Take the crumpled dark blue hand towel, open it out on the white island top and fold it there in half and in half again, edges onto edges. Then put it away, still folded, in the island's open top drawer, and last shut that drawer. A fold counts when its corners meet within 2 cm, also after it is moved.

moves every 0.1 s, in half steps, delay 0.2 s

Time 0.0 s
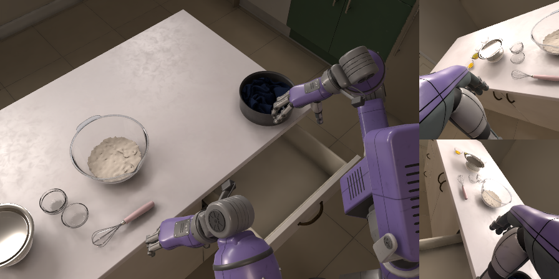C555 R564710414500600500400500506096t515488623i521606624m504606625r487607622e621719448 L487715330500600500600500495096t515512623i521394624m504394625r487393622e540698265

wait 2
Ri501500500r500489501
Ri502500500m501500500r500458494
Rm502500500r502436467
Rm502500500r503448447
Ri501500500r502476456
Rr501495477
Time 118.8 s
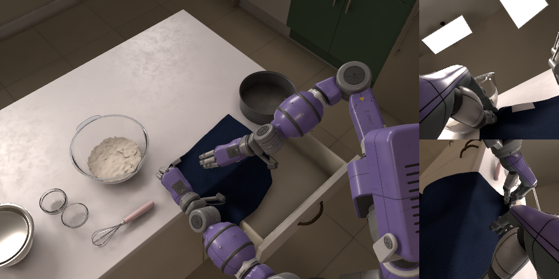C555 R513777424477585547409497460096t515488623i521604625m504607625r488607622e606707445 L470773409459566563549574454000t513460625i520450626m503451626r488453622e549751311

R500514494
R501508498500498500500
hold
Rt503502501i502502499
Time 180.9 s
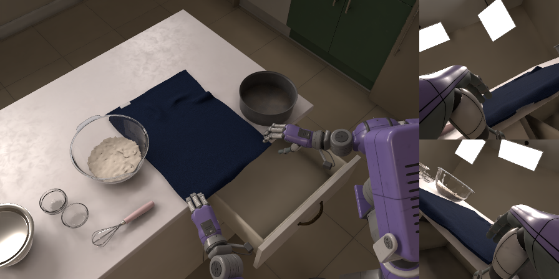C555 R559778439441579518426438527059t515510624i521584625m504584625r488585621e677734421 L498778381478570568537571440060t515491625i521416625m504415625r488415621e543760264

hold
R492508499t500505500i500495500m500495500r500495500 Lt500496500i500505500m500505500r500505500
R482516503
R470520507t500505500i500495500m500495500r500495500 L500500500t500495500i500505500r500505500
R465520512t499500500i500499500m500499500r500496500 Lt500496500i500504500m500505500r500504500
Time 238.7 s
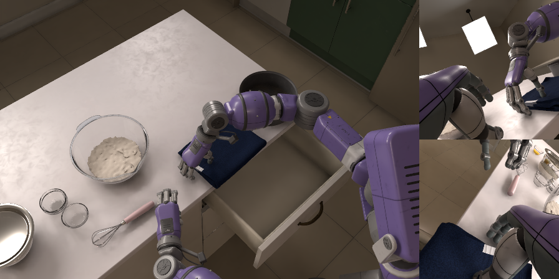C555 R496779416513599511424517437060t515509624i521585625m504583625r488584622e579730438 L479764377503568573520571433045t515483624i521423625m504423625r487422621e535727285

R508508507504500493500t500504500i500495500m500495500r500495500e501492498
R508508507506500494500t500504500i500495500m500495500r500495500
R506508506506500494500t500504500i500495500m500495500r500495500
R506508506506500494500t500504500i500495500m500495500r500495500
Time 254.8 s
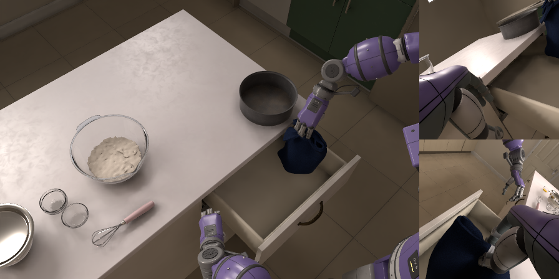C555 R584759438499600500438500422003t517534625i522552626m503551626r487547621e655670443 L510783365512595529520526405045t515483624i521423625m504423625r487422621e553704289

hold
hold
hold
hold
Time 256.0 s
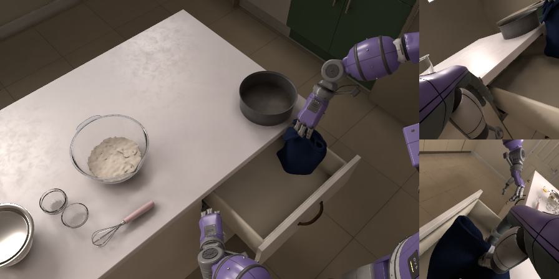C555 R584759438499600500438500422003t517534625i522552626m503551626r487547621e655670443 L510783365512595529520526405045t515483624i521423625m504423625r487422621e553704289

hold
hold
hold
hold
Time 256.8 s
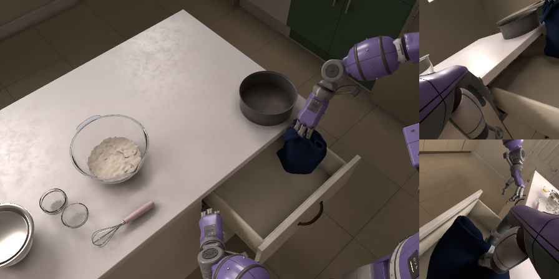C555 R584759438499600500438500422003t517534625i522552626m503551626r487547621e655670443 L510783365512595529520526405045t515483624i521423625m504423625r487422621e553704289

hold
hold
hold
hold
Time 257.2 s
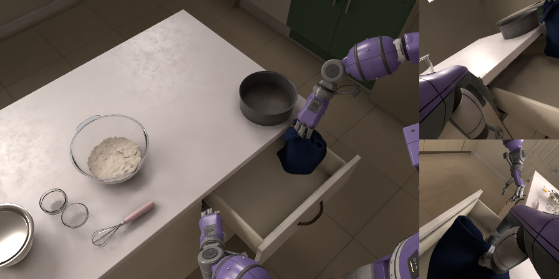C555 R584759438499600500438500422003t517534625i522552626m503551626r487547621e655670443 L510783365512595529520526405045t515483624i521423625m504423625r487422621e553704289

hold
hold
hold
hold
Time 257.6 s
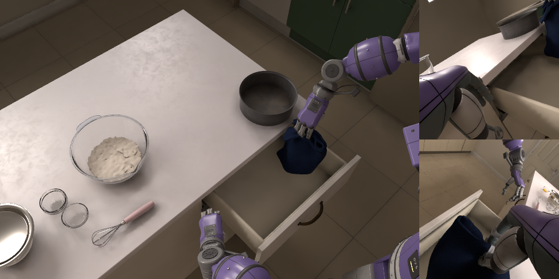C555 R584759438499600500438500422003t517534625i522552626m503551626r487547621e655670443 L510783365512595529520526405045t515483624i521423625m504423625r487422621e553704289

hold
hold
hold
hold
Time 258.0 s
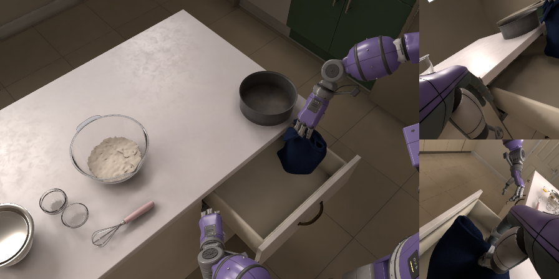C555 R584759438499600500438500422003t517534625i522552626m503551626r487547621e655670443 L510783365512595529520526405045t515483624i521423625m504423625r487422621e553704289

R505522504
R510544507
R510554507
R505550504
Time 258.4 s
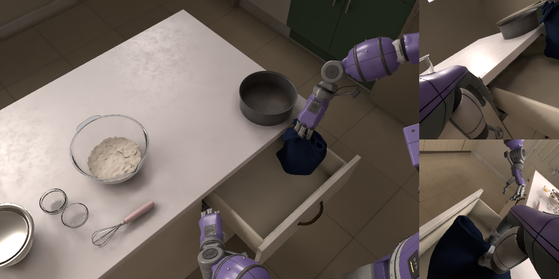C555 R584762438500600500438500422003t517534625i522552626m503551626r487547621e654671443 L510783365512595529520526405045t515483624i521423625m504423625r487422621e553704289

R496546492
R486542485
R474538475
R466534468
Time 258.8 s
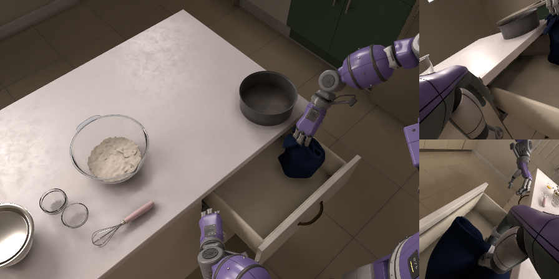C555 R585773438499600500438499422003t517534625i522552626m503551626r487547621e650675445 L510783365512595529520526405045t515483624i521423625m504423625r487422621e553704289

R461526465503502499500
R459520464504504499500
R458520461504506499500
R458520461503506497500
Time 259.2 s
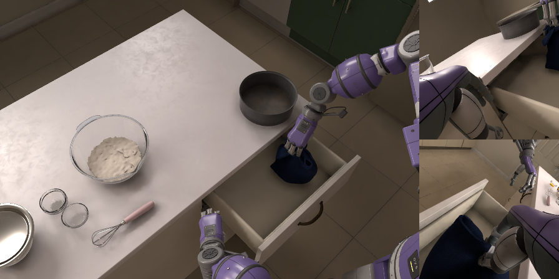C555 R577779432500600501437501422003t517534625i522552626m503551626r487547621e644680447 L510783365512595529520526405045t515483624i521423625m504423625r487422621e553704289

R459522464503506497500
R461522465503506499500
R465524466503508497500
R466526468503508497500
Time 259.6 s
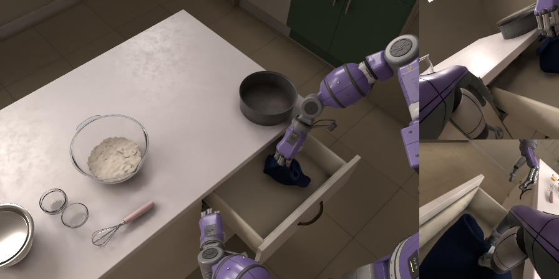C555 R569784424502600503434504425003t516533625i522552626m503551626r487547621e637685447 L510783365512595529520526405045t515483624i521423625m504423625r487422621e553704289

R467528471505508497500
R467528473505508497500
R467528471505508497500
R469526471503508497500
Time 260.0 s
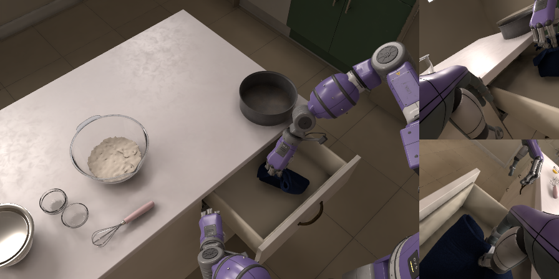C555 R562789418505600506430507429003t516533625i522552626m503551626r487547621e630691447 L510783365512595529520526405045t515483624i521423625m504423625r487422621e553704289

R480516483503506499500
hold
hold
hold
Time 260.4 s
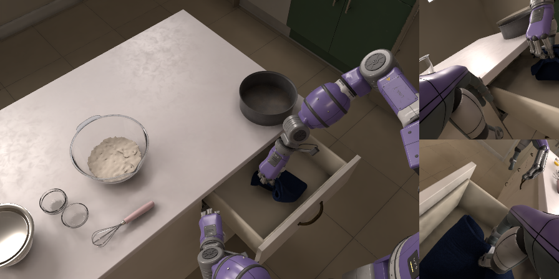C555 R557794413507599508427510433003t516533625i522552626m503551626r487547621e623696446 L510783365512595529520526405045t515483624i521423625m504423625r487422621e553704289

hold
hold
hold
hold
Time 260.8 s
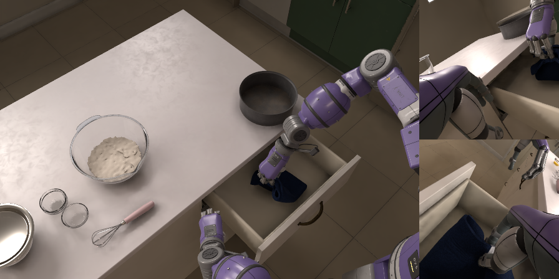C555 R557794413507599508427510433003t516533625i522552626m503551626r487547621e623696446 L510783365512595529520526405045t515483624i521423625m504423625r487422621e553704289

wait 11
R488512490504502495500
R478526483507504492500
R474532477507504490500
R475532480509504490500
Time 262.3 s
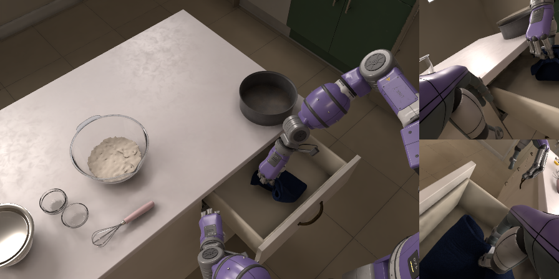C555 R556795413508599508427511433003t516533625i522552626m503551626r487547621e622697446 L510783365512595529520526405045t515483624i521423625m504423625r487422621e553704289

R478532478509504492500
R479534481509504492500
R480534483507502492500
R482534484507502492500
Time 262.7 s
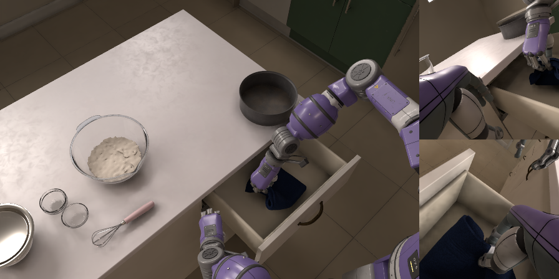C555 R551801408515598514426520436003t516533625i522552626m503551626r487547621e614704443 L510783365512595529520526405045t515483624i521423625m504423625r487422621e553704289

R482534484509502492500
R484532484509502492500
R488520490
hold
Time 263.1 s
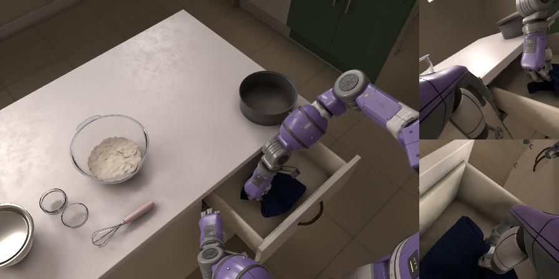C555 R548809405521596518426528439003t516533625i522551626m503550626r487547621e607710439 L510783365512595529520526405045t515483624i521423625m504423625r487422621e553704289

R500500500500500500500
hold
hold
hold
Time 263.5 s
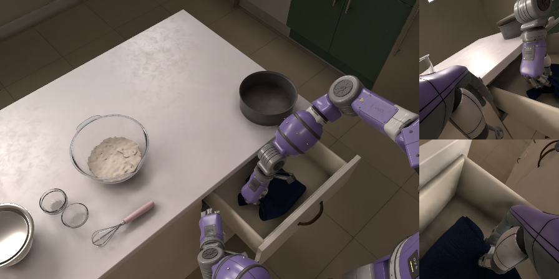C555 R546811404523595520426531440003t516533625i522551626m503550626r487547621e604712437 L510783365512595529520526405045t515483624i521423625m504423625r487422621e553704289

hold
hold
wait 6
R490500497497500501500
R481498494496500505500
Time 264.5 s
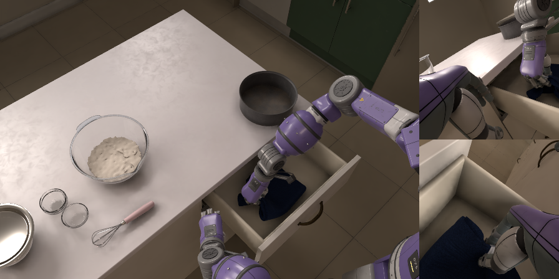C555 R546811404523595520427531439003t516533625i522551626m503550626r487547621e604712437 L510783365512595529520526405045t515483624i521423625m504423625r487422621e553704289

R474498490494500506500
R474498490493500508500
R476498490493500508500
R477498493496500507500
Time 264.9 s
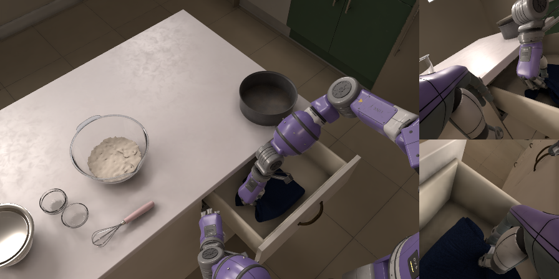C555 R542811402520597517426526438003t516533625i522551626m503550626r487547621e603713436 L510783365512595529520526405045t515483624i521423625m504423625r487422621e553704289

R485498495496500505500
hold
hold
R502500501
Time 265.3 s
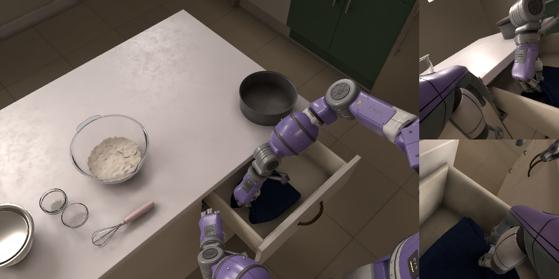C555 R538811401515598513425520438003t516533625i522551626m503550626r487547621e602714435 L510783365512595529520526405045t515483624i521423625m504423625r487422621e553704289

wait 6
R500502500
R501510498499500502500
R500520494497500503500
R501524492496500505500
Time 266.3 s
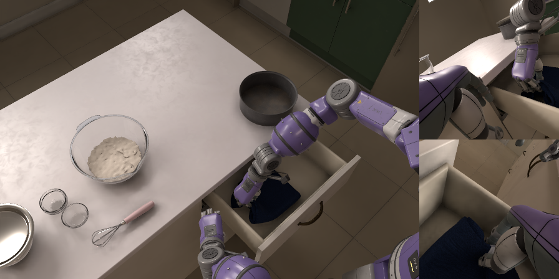C555 R539811401515598514425520438003t516533625i522551626m503550626r487547621e602714435 L510783365512595529520526405045t515483624i521423625m504423625r487422621e553704289

R501524492496500507500
R504524493496500507500
R506520495494500505500
R506518495494500505500
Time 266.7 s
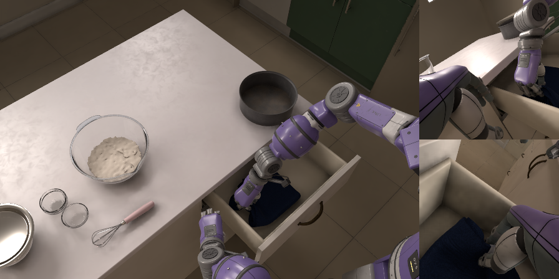C555 R539815400512599511424517437003t516533625i522552626m503551626r487547621e602717434 L510783365512595529520526405045t515483624i521423625m504423625r487422621e553704289

R506518495496502505500
R506518494496502505500e499506497
R506520494496500505500
R506520495496500505500
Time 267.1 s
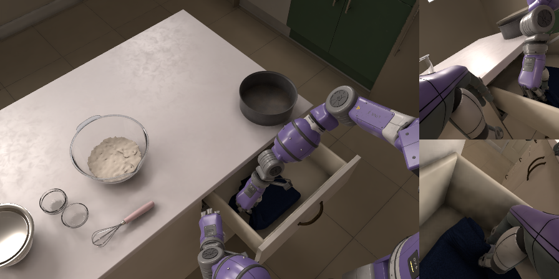C555 R540819398509599508423512437003t516533625i522552626m503551626r487547621e603719433 L510783365512595529520526405045t515483624i521423625m504423625r487422621e553704289

R508520496496500505500
hold
R503504499
hold
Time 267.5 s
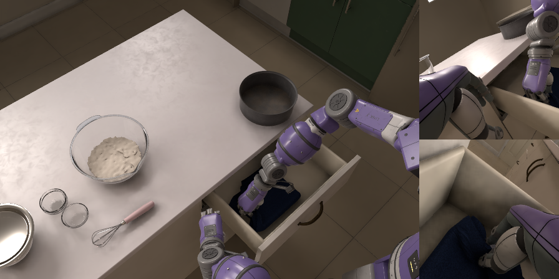C555 R541823397505600505423507437003t516533625i522552626m503551626r487547621e603721432 L510783365512595529519526405045t515483624i521423625m504423625r487422621e553704289

hold
hold
R498498499t503533485i497480491m501491495r500503501
R495494496t501512495i499502499m500508499r499513502
R495490496497500501500t499486500i500523501m501521500r498530501
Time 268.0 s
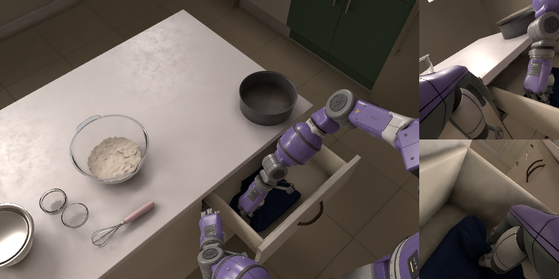C555 R541824397505600505423507437003t516533625i522552626m503551626r487547621e603721432 L510783365512595529520526405045t515483624i521423625m504423625r487422621e553704289

R497490497t499476500i500526500m501526500r500531501
R497490497497500503500t499472500i499529498m502522499r501520499
R497490497496500505500t500484499i499516498m500516499r502510498
R500490500496500505500t500495500i499507499m500508500r501505498
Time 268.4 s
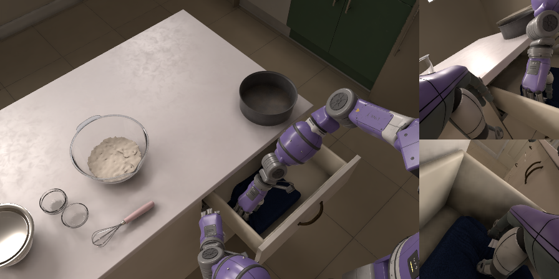C555 R540822396504600504423506437039t515519625i522573627m504573626r486577623e604721432 L510783365512595529520526405045t515483624i521423625m504423625r487422621e553704289

R502490501497500503500t500501500i500499500
R500490500497500503500i500499500
R500490500497500503500i500499500
R500490500
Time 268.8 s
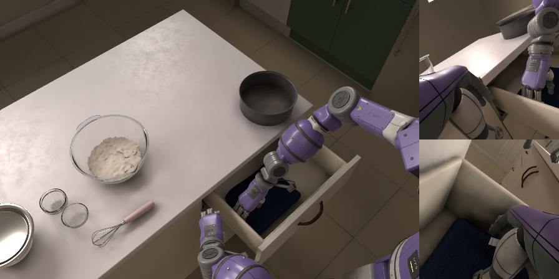C555 R540820396501600502423502437059t515510624i521584625m504584626r488584621e605720434 L510783365512595529519526405045t515483624i521423625m504423625r487422621e553704289

R500492500
R500490500
R500488500
R500486500
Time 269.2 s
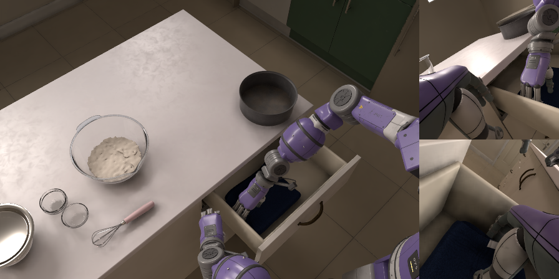C555 R540818396500600501423500437058t515510624i521583625m504584626r488584621e606719434 L510783365512595529520526405045t515483624i521423625m504423625r487422621e553704289

R500484500
R500478500
R500472500
R500464500
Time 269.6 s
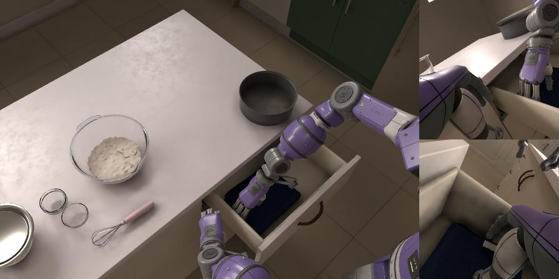C555 R540815396500600501423500437058t515510624i521583625m504584626r488584621e607717436 L510783365512595529520526405045t515483624i521423625m504423625r487422621e553704289

R500454500
R502442501
R503432503
R508430507
